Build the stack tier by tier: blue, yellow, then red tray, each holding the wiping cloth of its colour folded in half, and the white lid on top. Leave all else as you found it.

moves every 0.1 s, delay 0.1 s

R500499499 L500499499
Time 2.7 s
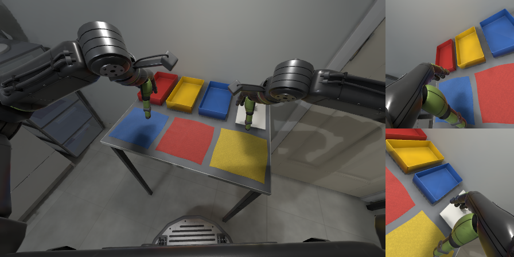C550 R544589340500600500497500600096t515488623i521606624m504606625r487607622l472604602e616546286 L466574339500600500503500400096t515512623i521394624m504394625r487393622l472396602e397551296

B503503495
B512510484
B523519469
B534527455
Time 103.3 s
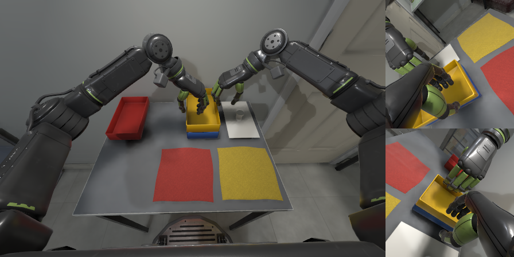C550 R531590355500600501400500498038t515520624i521573625m504573625r488574622l472575609e600554301 L499589343491600501400491498039t515480624i522427625m504426625r487427621l473424609e420563307

R512501484 L508501467501500499500
R512502483501501499500 L509502467501500498500
R511503483 L509502467
R510503483e515499486 L509503468500501499500
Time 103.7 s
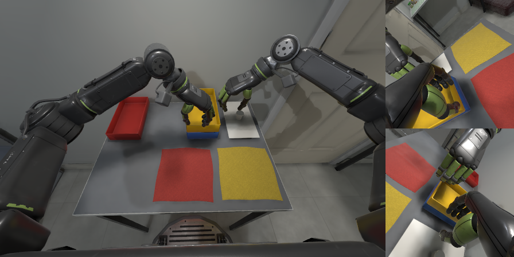C550 R537591349500600503400500499038t515520624i521573625m504573625r488574622l472575609e607555295 L503590329493600502400493498039t515480624i522427625m504426625r487427621l473424609e417565306

R509503483500500500500 L510503469501501498500
R507503483501501501500 L511502470
R506504482 L512501471501501498500
R506506481501500500500 L515504471
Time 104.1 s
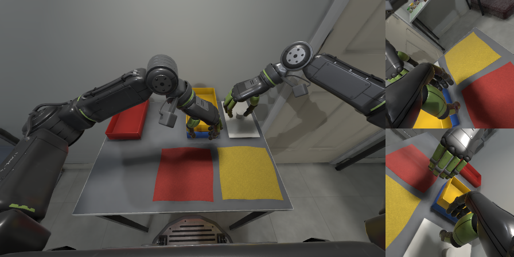C550 R541592342500600504400500500038t515520624i521573625m504573625r488574622l472575609e613554289 L508591317495600504400495499039t515480624i522427625m504426625r487427621l473424609e416567305

R506506480501500500500 L518505471500501498500
R506507479501501500500 L521506472501501498500
R505507479 L522507473501501498500
R505507479500501501500 L523508475501501498500
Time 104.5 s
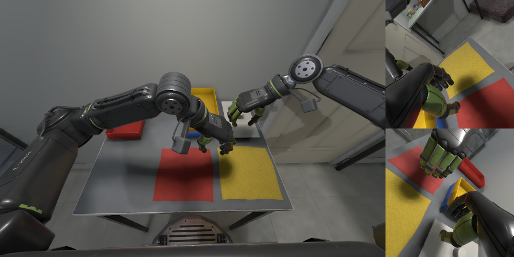C550 R544595334500600506400500501038t515520624i521573625m504573625r488574622l472575609e619556282 L516593305498600505400498500039t515480624i522427625m504426625r487427621l473424609e422569307

R504508480501501501500 L523509477501500498500
R504509481 L523510479501500498500
R504510482 L522510481501501498500
R502510484500500501500 L521511484
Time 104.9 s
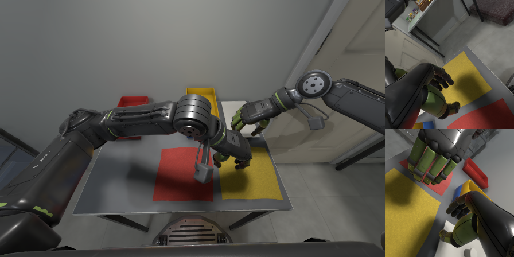C550 R546599326499600507400499502038t515520624i521573625m504573625r488574622l472575609e623557275 L527598296500600506400500501039t515480624i522427625m504426625r487427621l473424609e431573308

R501511485 L521512486
R501514486501501500500 L522514488500500498500
R500517486e505498489 L522517490
R500518488e504499491 L521519492501501499500
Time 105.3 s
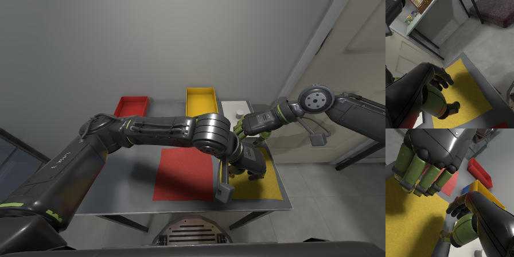C550 R547606320498600508400498503038t515520624i521573625m504573625r488574622l472575609e626558269 L537604290502600506400502502039t515480624i522427625m504426625r487427621l473424609e440577308

R500516491 L520519494
R499513493 L515515497
R499508495 L510509498
L504504498
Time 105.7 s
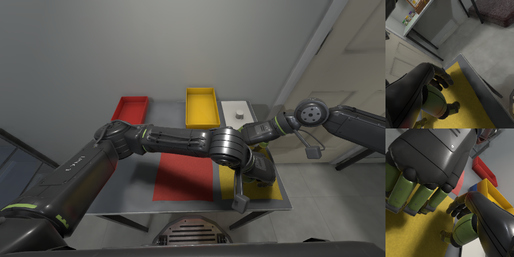C550 R547612316498600508400498503038t515520624i521573625m504573625r488574622l472575609e627558266 L544612289502600507400502503039t515480624i522427625m504426625r487427621l473424609e447581306

L500501499
R499499499
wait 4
L498498500
hold
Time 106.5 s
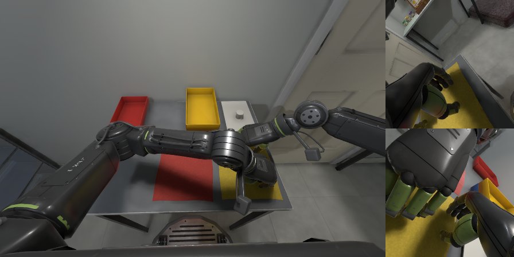C550 R547613316498600508400498503038t515520624i521573625m504573625r488574622l472575609e627558266 L545613288503600507400502503039t515480624i522427625m504426625r487427621l473424609e448582306

L499499499
hold
hold
R499500499 L500501499
R499503499499500501500 L501503499
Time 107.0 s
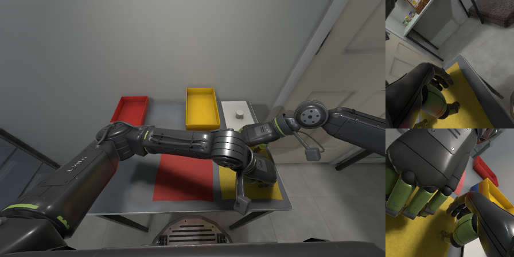C550 R547613316498600508400498503038t515520624i521573625m504573625r488574622l472575609e627558266 L545612288503600507400502503039t515480624i522427625m504426625r487427621l473424609e448582306

R498505500 L501505499
R498505500 L501506499
R499504500 L501505499
R499503499 L500503499
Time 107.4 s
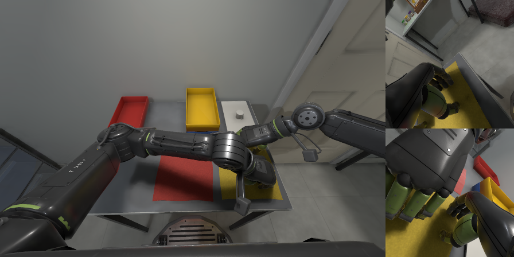C550 R546615316497600506400497503038t515520624i521573625m504573625r488574622l472575609e627559266 L546615288502600507400502503039t515480624i522427625m504426625r487427621l473424609e449583305

R499502499 L500502499
R499501499 L499502500
R499501499 L499502500
R499502499 L499502500
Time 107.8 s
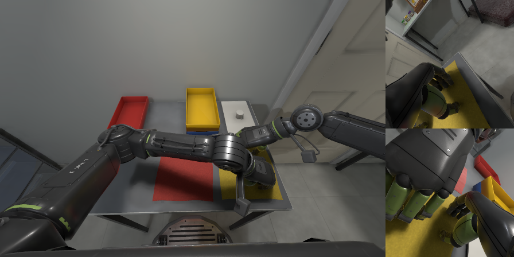C550 R547617316497600507400497503038t515520624i521573625m504573625r488574622l472575609e627559266 L546616289503600507400502503039t515480624i522427625m504426625r487427621l473424609e449584305

R499502500 L499502499
R499502500 L499502499
L499503499
R499502499500500501500
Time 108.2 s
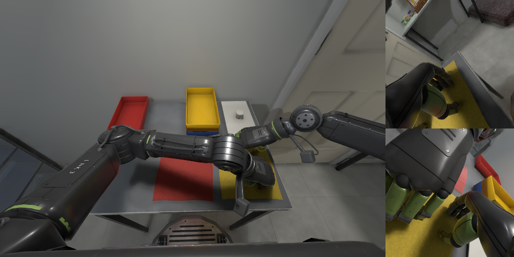C550 R547617317498600507400497503038t515520624i521573625m504573625r488574622l472575609e627560267 L546617289503600507400502503039t514480624i522427625m504426625r487427621l473424609e449584305

Lt501499500r500504500l500505500
L499502500t501494500i499502500m500501500
R499501500 Lt501490499i499504500m500502500
Rt500501500 Lt502488498i499505499m500503499r500502500
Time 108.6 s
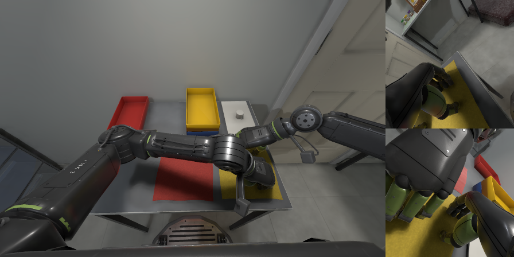C550 R547617316497600507400497503038t515520624i521573625m504573625r488574622l472575609e627560267 L546617289502600507400502503038t514480624i521428625m504427625r487430621l473428609e449584305

Lt501489499r500502500l500502500
Rt500502500 Lt501493499i500501500m500502500r500502500
Lt501498500i501499501m500500501r500502500l500502500
R499501499500500500500 L500501500499500500500t500505501i501495501m500497501r500494500l500494500
R499502499500500498500t500502501 L500501500499500501500t501506501
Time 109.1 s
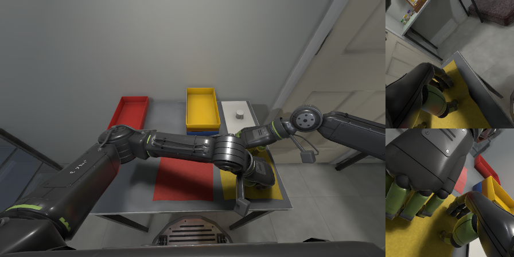C550 R547617316497600507400497503038t515519624i521573625m504573625r488574622l472575609e627560267 L546617289502600507400502503030t515475624i520432624m504430625r487432621l473430609e449584305

R499499500500500500500t500502501 L499499500501500500500t501506501i500494501
L498499499501500499500t501506501
Rt500502500 Lt500505501i500496501
L499500499t500504500i500497500
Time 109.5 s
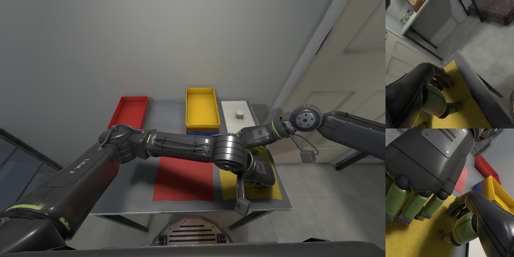C550 R546617316498600507400497503037t515520625i521573625m504573625r488574622l472575609e627560267 L546617289502600507400502503038t515480624i521427626m504427625r487426621l473424609e449584305

hold
Lt500503500i500499500
R499501500500500499500 L499501500500500501500i500501500
R498501500500500498500t499501499 L499501500500500502500
R498501499500500497500 L499502500500500503500t500502500i500502500
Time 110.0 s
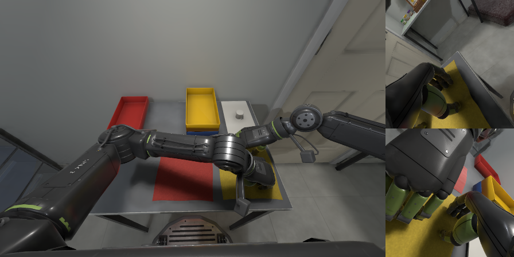C550 R547617316498600507400498503037t516521625i521573625m504573625r488574622l472575609e627560267 L546617289502600507400501503040t515481624i521425626m504426625r487426621l473424609e449584305

L499502500500500503500t500501500
R499501500500500499500 Lt500498500
Ri501501500 Lt500497500i500503500
Rt500499500
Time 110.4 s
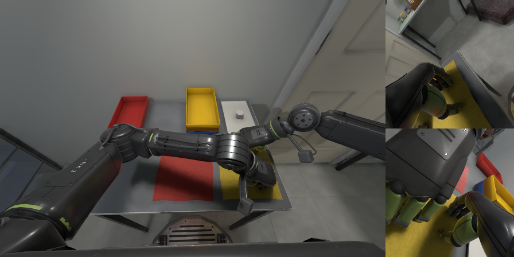C550 R546617316501600507400501503036t515521624i520572625m504573625r488574622l472575609e626560268 L546617289499600507400499503042t515482624i521425626m504426625r487426621l473424609e450583306

hold
Ri500502501 L498502500
Li500503500
Li500504499
R501502499500500500500
L498503500500500500500
R501502500500500500500
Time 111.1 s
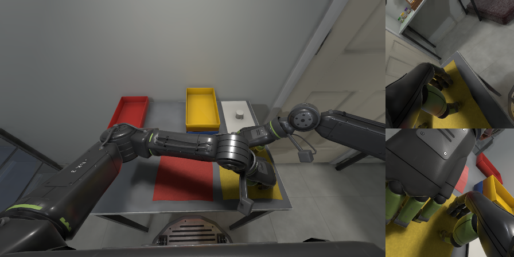C550 R546617316500600507400500503037t515521624i521572625m504573625r488574622l472575609e626560268 L546617289499600507400499503039t515480624i521425625m504426625r487426621l473424609e450583306

Ri501502500 Li500504500
hold
Li500505500
Ri500502501
hold
Rt500504500i500496500m500496500r500494500l500496500 Lt500495500i500502500m500505500r500504500l500504500
Ri500495500 Li500501500
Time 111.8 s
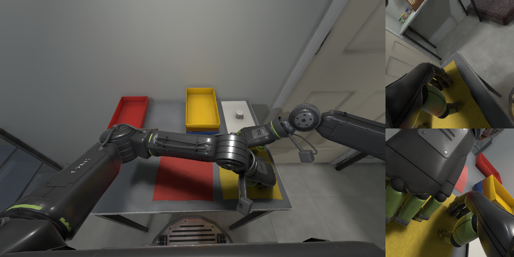C550 R547617317500600507400499503037t515521624i521573626m504573625r488574622l472575609e626560267 L546617289500600507400500503039t515480624i521426625m504426625r487426621l473424609e450583305

R500501499i500494500m500496500r500494500l500496500 Lt500495500m500505500r500504500l500504500
Rt500504500m500496500r500494500l500495500 L498502500t500495500i500501500m500505500r500504500l500505500
R501502499i500493499m500496500r500494500l501495500 Lt500496500i500501500m500505500r500504500
Rt500503500i500492499m500496500r500494500l501494500 Lt500496500i500501500m500505500r500504500l500505500
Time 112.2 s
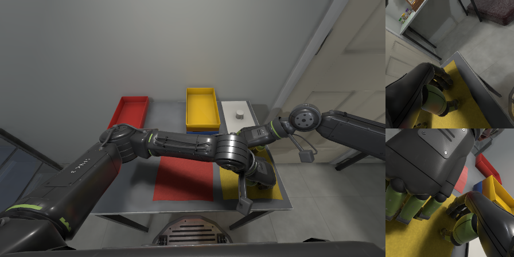C550 R546617317499600507400499503030t515525624i521571626m504568625r488567622l472571610e627560267 L546617289500600507400500503030t515474625i521425626m504432625r487431621l473429609e450583305

Rt500503500m500496500r500494500l500494500 Lt500496500m500505500r500504500l500505500
Rt500504500m500496500r500494500l500494500 Lt500496500m500505500r500504500l500505500
Rt500504500i500492499m500496500r500494500l500494500 Lt500496500i500501500m500505500r500504500l500505500
Rt500504500m500496500r500494499l500494500 Lt500496500m500505500r500504500l500505500
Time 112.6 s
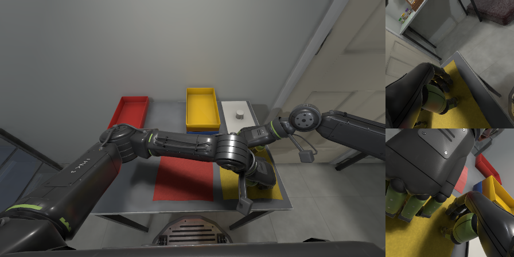C550 R546617317499600507400499503022t515529624i521569626m504563625r488559622l472563610e627560267 L546617289500600507400500503022t515469625i521425626m504439625r487436621l473435609e450583305

Rt500504500i500492499m500496500r500494499l500494500 Lt500495500m500505500r500504500l500505500
Rt500504500i500492499m500496500r500494500l500494500 Lm500505500r500504500l500505500
Rt500504500i500492499m500496500l500494500 Lt500495500m500505500r500504500l500505500
Rt500504500i500491499m500496500r500495500l500494500 Lt500495500m500506500r500504500l500505500
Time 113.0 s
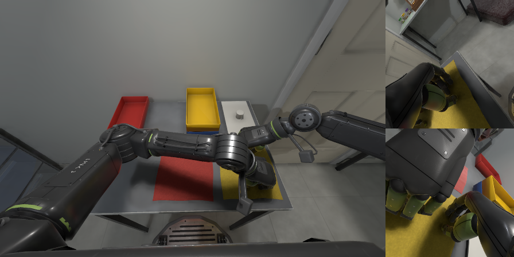C550 R546617317499600507400499503014t515534624i521567626m504558625r488552621l472556610e627560267 L546617289500600507400500503014t515464625i521425625m504445626r487441621l473441609e450583305

Rt500504500i499491499m500495500 Lt500495500m500506500r500504500l500505500
Rt500504500i499490499m500495500 Lt500495500m500505500r500504500l500505500
Rt500504500i500489498m500495500l500499499 Lt500494500r500504500l500505500
Ri500489498m500498500r500502500 Lt499496500i500503500m500500499r500502500l499502500
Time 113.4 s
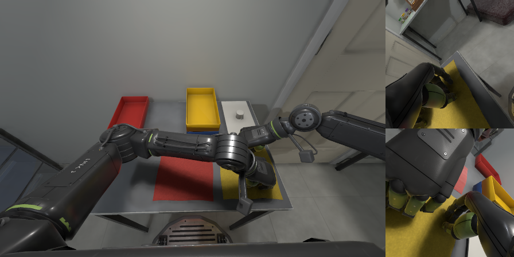C550 R546617317499600507400499503006t516538624i521565627m504553625r488547622l472550610e627560267 L547617289500600507400500503006t515459625i521425625m504451626r487446621l473448610e450583306

R502502500500500499500t499485500i500507499m500518501r499521500l499518501 L499501500500500500500t499515499i500508500m500482500r500485500l499484500
R503500499500500500500t499476500i500516498m500525501r499532502l500530500 L499499500501500498500t500531497i500501500m499475500r500478501l500471500
R503499499i499517498m500520500r500525500l501527500 L499498500t500533496i500499500m500479500r501482500
R500498500t500486499i499516497m500512499r501511499 L498498500500500499500t501523495i500496500m500488499r501490500
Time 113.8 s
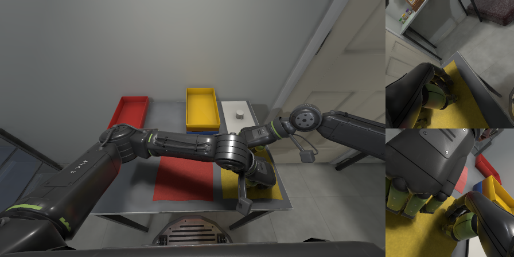C550 R547617316499600507400498503022t515529625i521567626m504565626r487564622l471565610e627560267 L546617289501600507400501503021t515469625i521428626m504438626r487435622l471436610e450584305

Rt500492500i500505500r501504499 Lt500505499i500496499m501493499r500493500l500495499
Rt500498500i500499501 L499498499t500496502i500498500
Rr500502500 Lt499494503m500497500
hold
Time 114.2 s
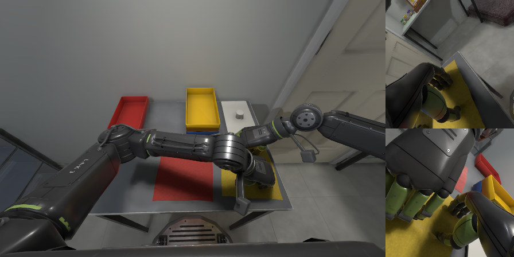C550 R547617316499600507400499503048t515515624i521580625m504577625r488577622l472579609e627560266 L546617289502600507400502503049t515488623i521423625m504424625r488423622l472421609e449584305

Lt500494500i500505499m500503499r500508500l500507500
R499500499 L499500499t500499500i500499500m500499500r500500499l501500500
R499499499 L499499499i500499500m500499500l500498500
Ll500496500
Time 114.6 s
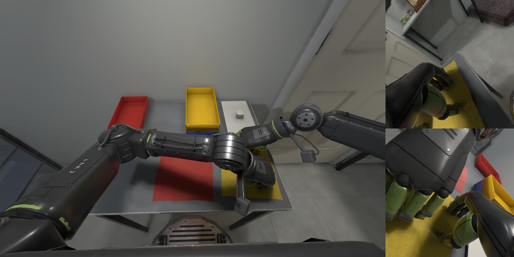C550 R547617317499600507400499503046t515516624i521577625m504577625r488578622l472579609e627560266 L546617289502600507400502503042t515482624i521426625m504425625r488427622l472424609e449584305

Li500499500r500498500
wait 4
R499500499
R499501499
R499501499
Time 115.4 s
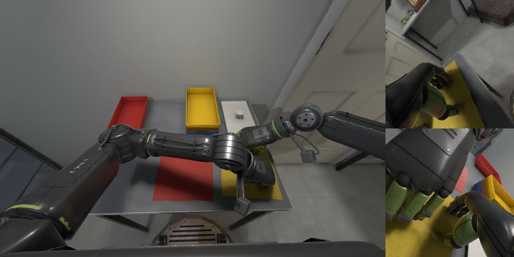C550 R547617316499600507400499503046t515516624i521577625m504577625r488578622l472579609e627560266 L546616289502600507400502503046t515484624i521423625m504423625r487422621l473420609e449584305

R498501500
R496501500
R494501499t500501500
R493500499t500502500
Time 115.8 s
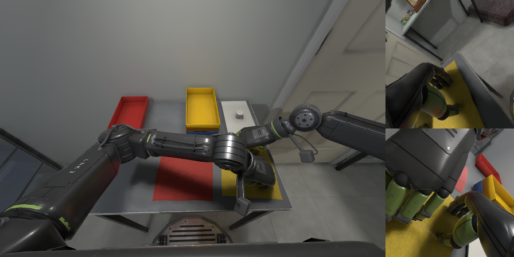C550 R547617317499600507400499503047t515514624i521577625m504577625r488578622l472579609e627560267 L546616289502600507400502503046t515484624i521423625m504423625r487422621l473420609e449584305

R493500499t500504500
R493500499t501505500
R492500499t501506500
R492501499i501502500
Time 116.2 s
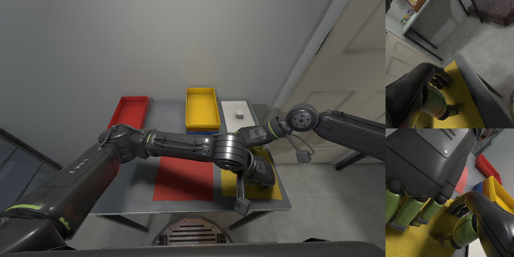C550 R544617317499600507400499503048t515514624i521576625m504577625r488578622l472579609e626560269 L546616289502600507400502503046t515484624i521423625m504423625r487422621l473420609e449584305

R494501499t501506500
hold
Rt501507500
hold
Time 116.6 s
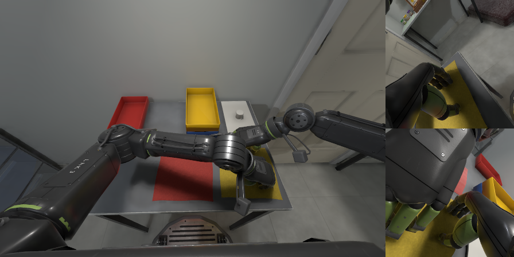C550 R543617317500600507400499503048t515514625i522578625m504577625r488578622l472579609e625561270 L546616289502600507400502503046t515484624i521423625m504423625r487422621l473420609e449584305

Rt501508499
R497499498 L499498500
R497497498t501509499 L499496500
R498494499t501504500i499500500 L499493499
R500492500500499501500t500497500 L499492499e502490504
R503492499t499495500 L499493499500500501500e502486506
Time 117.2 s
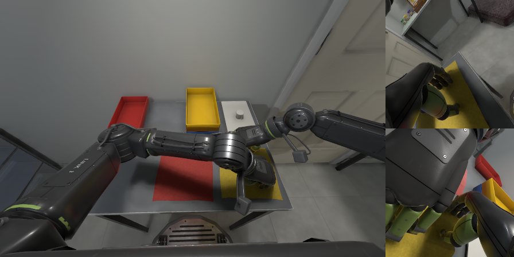C550 R542617316499600507400499503041t516521624i522578625m504577625r488578622l472579609e625561270 L546616289502600507400502503046t515484624i521423625m504423625r487422621l473420609e449583305

R507494498i500499500 L499494499e502486506
R508496498t500497500 L500496499e502490503
R507497499
R504498500
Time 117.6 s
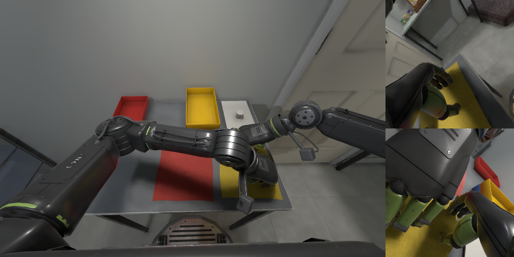C550 R545614316498600507400498502045t515517624i521577625m504577625r488578622l472579609e626559268 L546613289501600507400501503046t515484624i521423625m504423625r487422621l473420609e449578308

hold
hold
hold
Lt500504501i499495501m500505498r500502500
Lt500513501i498485501m500518487r500515494l501508499
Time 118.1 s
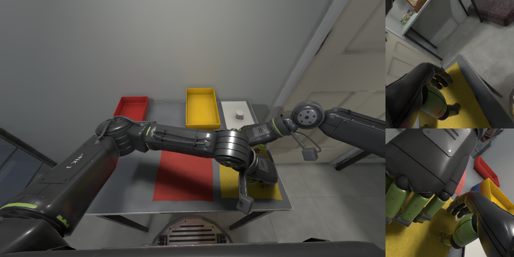C550 R546614316498600507400498502045t515516624i521577625m504577625r488578622l472579609e627559267 L546613289501600507400501503046t515484624i521423625m504423625r487422621l473420609e449578308

Lt500521501i496479500m501530469r501532476l505529490
Lt500521499i495481498m502526460r502534457l507541468
Lt500517498i496486497m502515468r504522457l505530456
Lm501505483r502507470l503511464
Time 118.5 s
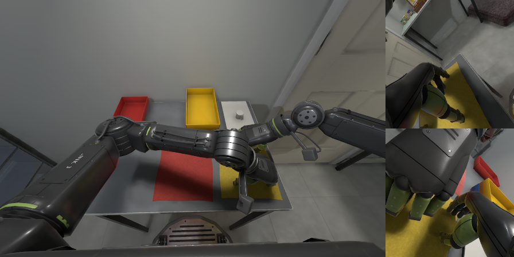C550 R546614316498600507400498502045t515516624i521577625m504577625r488578622l472579609e627559267 L546613289501600507400501503064t515506625i516400625m505454589r490457588l477458589e449578308

L499499499m500502493r500501490l501500483
Lm500500495r500500495l500499493
Lm500500496r500499497
Rt500497501i500504501m500496498r500499500 Lr500500498l500500498
